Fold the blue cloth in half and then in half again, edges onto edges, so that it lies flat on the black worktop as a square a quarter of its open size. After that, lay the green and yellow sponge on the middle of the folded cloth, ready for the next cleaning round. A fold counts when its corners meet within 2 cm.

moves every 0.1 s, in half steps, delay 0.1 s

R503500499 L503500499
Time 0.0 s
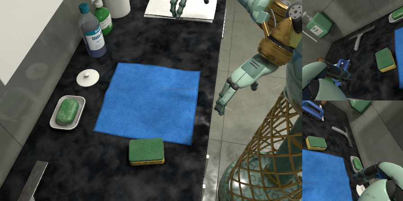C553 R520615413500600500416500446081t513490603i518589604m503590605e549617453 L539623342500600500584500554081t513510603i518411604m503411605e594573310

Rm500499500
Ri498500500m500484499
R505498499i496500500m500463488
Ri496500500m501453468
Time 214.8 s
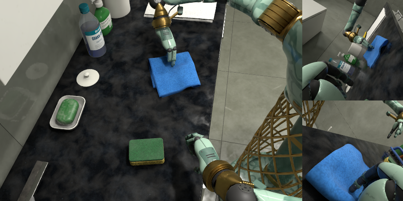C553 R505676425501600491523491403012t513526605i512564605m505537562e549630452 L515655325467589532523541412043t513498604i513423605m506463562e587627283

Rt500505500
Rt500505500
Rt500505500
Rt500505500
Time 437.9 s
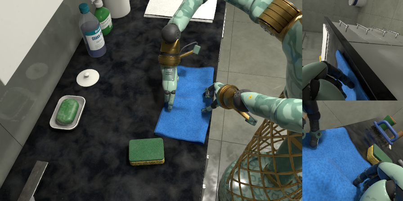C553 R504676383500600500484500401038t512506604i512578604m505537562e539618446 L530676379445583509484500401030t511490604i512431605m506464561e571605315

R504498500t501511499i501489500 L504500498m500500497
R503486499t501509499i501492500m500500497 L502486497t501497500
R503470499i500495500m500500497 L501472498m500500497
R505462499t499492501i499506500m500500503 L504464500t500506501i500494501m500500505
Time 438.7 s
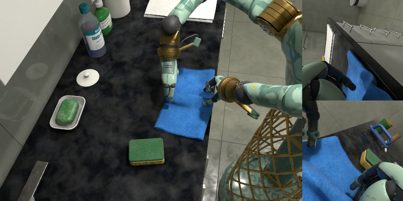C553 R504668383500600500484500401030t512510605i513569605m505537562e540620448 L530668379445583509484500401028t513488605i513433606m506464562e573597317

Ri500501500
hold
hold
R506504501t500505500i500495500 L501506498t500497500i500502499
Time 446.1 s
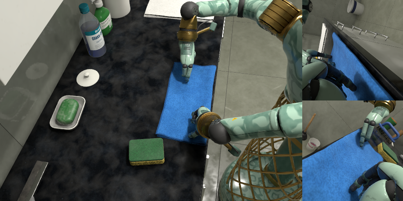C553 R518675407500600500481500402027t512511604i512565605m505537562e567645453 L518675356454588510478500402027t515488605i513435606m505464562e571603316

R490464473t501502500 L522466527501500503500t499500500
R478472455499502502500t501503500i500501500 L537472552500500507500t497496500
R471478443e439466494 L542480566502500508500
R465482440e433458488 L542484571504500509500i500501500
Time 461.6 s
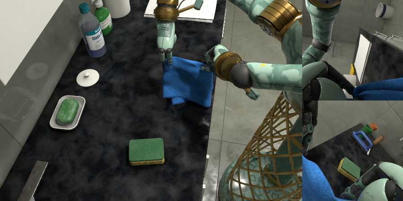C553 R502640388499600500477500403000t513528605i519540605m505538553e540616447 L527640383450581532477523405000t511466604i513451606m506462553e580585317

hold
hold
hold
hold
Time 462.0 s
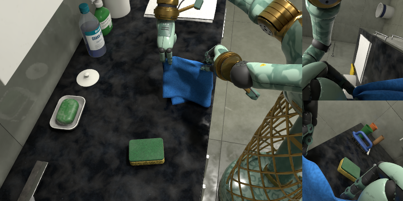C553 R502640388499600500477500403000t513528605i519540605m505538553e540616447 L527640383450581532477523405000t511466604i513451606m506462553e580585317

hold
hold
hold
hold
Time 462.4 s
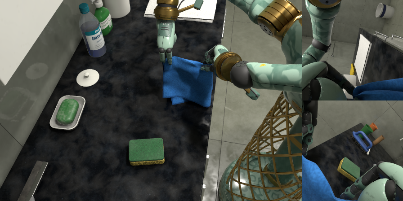C553 R502640388499600500477500403000t513528605i519540605m505538553e540616447 L527640383450581532477523405000t511466604i513451606m506462553e580585317

hold
hold
R502510492 L504510493
R501520487 L503520488
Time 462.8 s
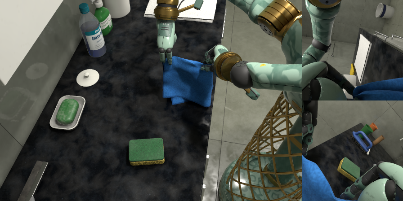C553 R502640388499600500477500403000t513528605i519540605m505538553e540616447 L527640383450581532477523405000t511466604i513451606m506462553e580585317

R500524484 L500524484
R500522484 L498524483
R502522485 L500522484
R501520487 L501520487
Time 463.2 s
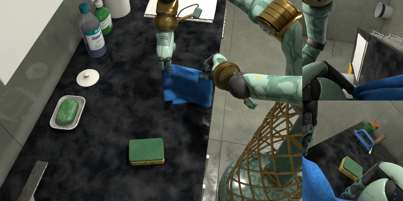C553 R501645385500600500477500403000t513528605i519540605m505538553e540615447 L526645379450581532477524405000t511466604i513451606m506462553e579588314

R502512492 L505512491
hold
R504498500498500499500
hold
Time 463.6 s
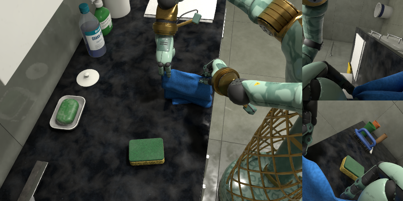C553 R501647383500600500477500403000t513528605i519540605m505538553e539615447 L526648378450581532477523405000t511466604i513451606m506462553e578590313

hold
L503500499
hold
hold
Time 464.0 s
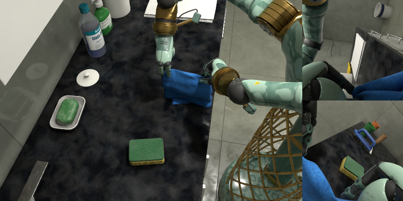C553 R501647383500600500477500403000t513528605i519540605m505538553e539615447 L526648378450581532477523405000t511466604i513451606m506462553e578590313

R506488501 L505484503
R508476507 L506468506
R508470510 L507462509e508482514
R508468510 L508458510e508482514
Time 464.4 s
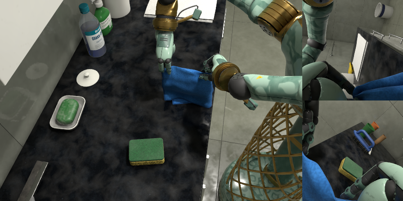C553 R502644384500600500477500403000t513528605i519540605m505538553e539615447 L526643379450581532477523405000t511466604i513451606m506462553e579587314

R508466510 L507456509
R508466510 L507456509
R508466507 L506456510
R508468507 L506458510
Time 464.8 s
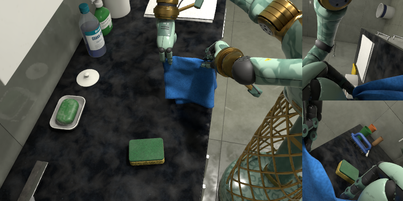C553 R503637387500600500477500403000t513528605i519540605m505538553e540614447 L527634381450581532478523405000t511466604i513451606m506462553e583582317

R507472509 L506464506
R506478506 L507472504
R505488503 L505486503
R504496500
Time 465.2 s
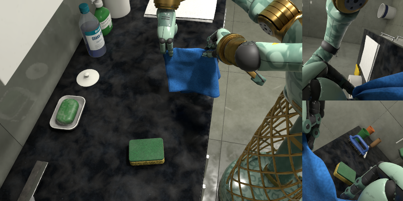C553 R503631388500600500477500403000t513528605i519540605m505538553e539612446 L527627383450581532477523405000t511466604i513451606m506462553e586578320

hold
L504500498
hold
hold
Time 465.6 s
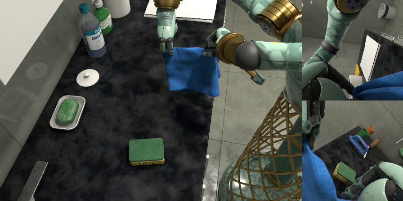C553 R503631388500600500477500403000t513528605i519540605m505538553e539612446 L527626383450581532477523405000t511466604i513451606m506462553e586578320

hold
hold
hold
hold
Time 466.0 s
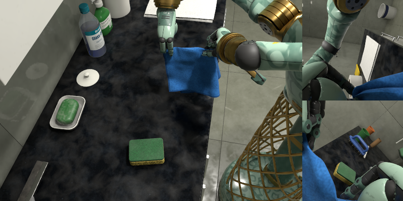C553 R503631388500600500477500403000t513528605i519540605m505538553e539612446 L527626383450581532477523405000t511466604i513451606m506462553e586578320

hold
hold
hold
hold
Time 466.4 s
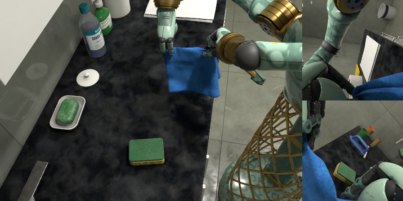C553 R503631388500600500477500403000t513528605i519540605m505538553e539612446 L527626383450581532477523405000t511466604i513451606m506462553e586578320

hold
hold
hold
hold
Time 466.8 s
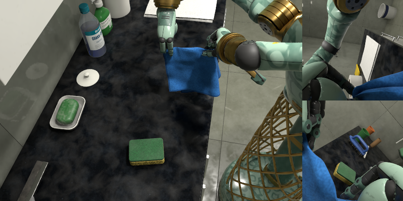C553 R503631388500600500477500403000t513528605i519540605m505538553e539612446 L527626383450581532477523405000t511466604i513451606m506462553e586578320

hold
hold
Ri497491496
Rt500506498i496497498m500500501
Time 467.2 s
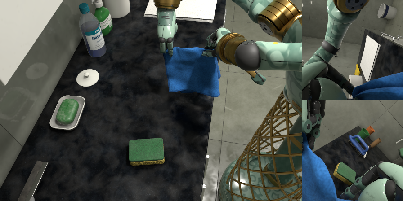C553 R503631388500600500477500403000t513528605i519540605m505538553e539612446 L527626383450581532477523405000t511466604i513451606m506462553e586578320

Rt500489501i497513502m500499505
Rt501475500i497533501m500499507
Rt501472500i498536500m500500505
Rt500481499i498525498m500500505
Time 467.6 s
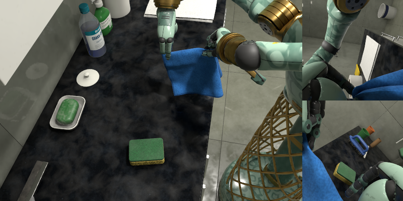C553 R503631388500600500477500403022t513514606i514561607m505537559e539612446 L527626383450581532477523405000t511466604i513451606m506462553e586578320

hold
hold
Ri500501500
hold
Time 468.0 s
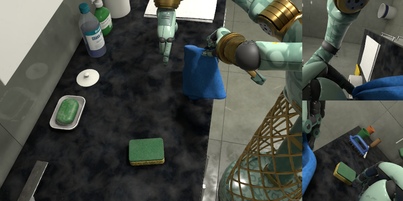C553 R503631388500600500477500403044t512501605i512578605m505537562e539612446 L527626383450581532477523405000t511466604i513451606m506462553e586578320

hold
hold
hold
hold
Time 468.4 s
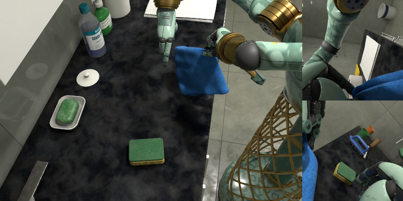C553 R503631388500600500477500403044t513500605i512578605m505537562e539612446 L527626383450581532477523405000t511466604i513451606m506462553e586578320

hold
hold
hold
hold
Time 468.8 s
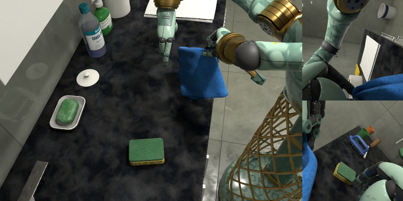C553 R503631388500600500477500403044t513500605i512578605m505537562e539612446 L527626383450581532477523405000t511466604i513451606m506462553e586578320

hold
R505504499
R508512498
R511516497
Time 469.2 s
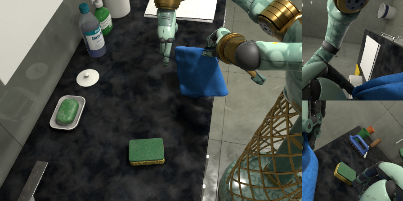C553 R503632388500600500477500403044t512500605i512578605m505537562e539612446 L527626383450581532477523405000t511466604i513451606m506462553e586578320

R511514497
R508510498
hold
hold
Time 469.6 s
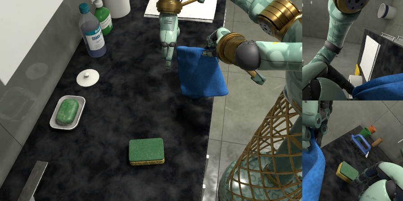C553 R504635388500600500477500403044t513500605i512578605m505537562e540614447 L527626383450581532477523405000t511466604i513451606m506462553e586578320

hold
hold
hold
hold
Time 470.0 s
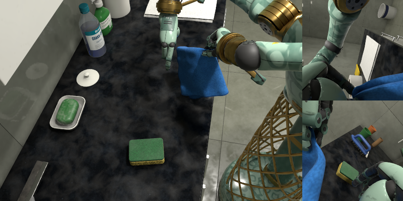C553 R504635388500600500477500403044t513500605i512578605m505537562e540614447 L527626383450581532477523405000t511466604i513451606m506462553e586578320

hold
hold
hold
hold
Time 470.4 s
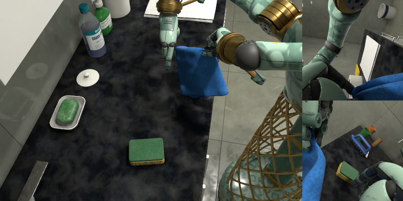C553 R504635388500600500477500403044t513500605i512578605m505537562e540614447 L527626383450581532477523405000t511466604i513451606m506462553e586578320

hold
hold
hold
hold
R484498507502496501500
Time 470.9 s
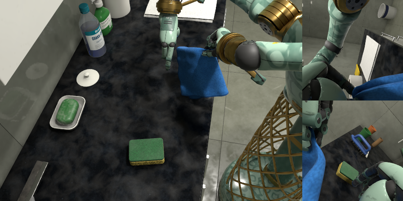C553 R504635388500600500477500403044t513500605i512578605m505537562e540614447 L527626383450581532477523405000t511466604i513451606m506462553e586578320

R464498514502494501500
R451500520500492500500
R448504525500490500500
R455512534499488502500
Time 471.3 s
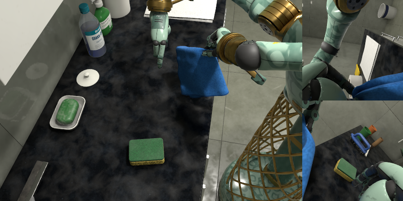C553 R497635391500600500481500402044t512500605i512578605m505537562e538611445 L527626383450581532477523405000t511466604i513451606m506462553e586578320

R465522540499486502500
R472530544501484503500
R475534546502484501500
R475534546502484501500
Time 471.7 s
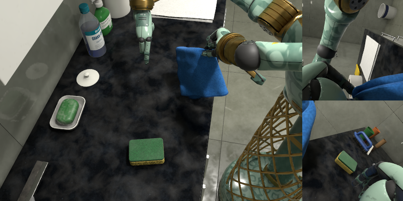C553 R488639399500600499492499400044t512500605i512578605m505537562e536609442 L527627383450581532477523405000t511466604i513451606m506462553e586578320

R476534544502486501500
R482528536501488503500
R490520524501490503500
R497510512
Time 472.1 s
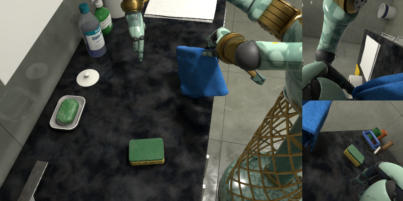C553 R482646408500600500502500400044t512500605i512578605m505537562e532608438 L527626383450581532477523405000t511466604i513451606m506462553e586578320

hold
hold
hold
hold
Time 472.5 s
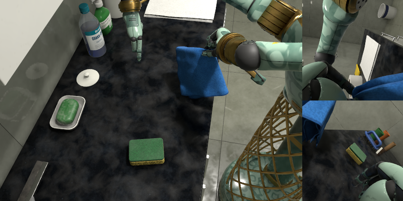C553 R480648410499600500505500400044t512500605i512578605m505537562e531608436 L527626383450581532477523405000t511466604i513451606m506462553e586578320

hold
R508498498
R510498499
hold
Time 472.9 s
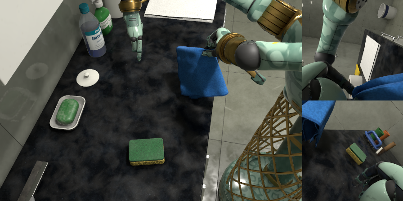C553 R480648410499600500505500400044t512500605i512578605m505537562e531608436 L527626383450581532477523405000t511466604i513451606m506462553e586578320

hold
hold
hold
hold
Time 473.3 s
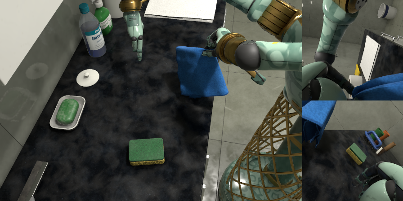C553 R481648410499600500504500400044t512500605i512578605m505537562e531608437 L527626383450581532477523405000t511466604i513451606m506462553e586578320

hold
hold
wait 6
Le488514493
Le483520481
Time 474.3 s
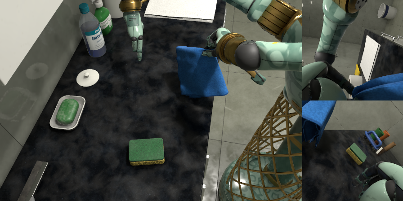C553 R481648410499600500505500400044t512500605i512578605m505537562e531608437 L527627383450581532477523405000t511466604i513451606m506462553e586578320

Le483522481
Le484522484
R507498495 L504498498501500498500e485520489
R508498486 L502496492500498493500e488512500
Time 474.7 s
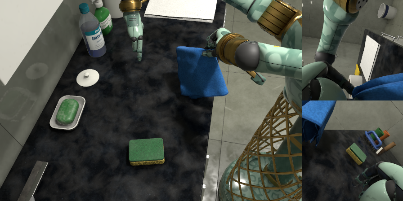C553 R481648410499600500504500400044t512500605i512578605m505537562e531608437 L527626383450581532477523405000t511466604i513451606m506462553e584581315

R509496477500498500500 L498496483497498485500
R510494467 L496494475496498479500
R509494457500498500500 L494494471496496475500
R508494454500498500500 L495494469496496472500
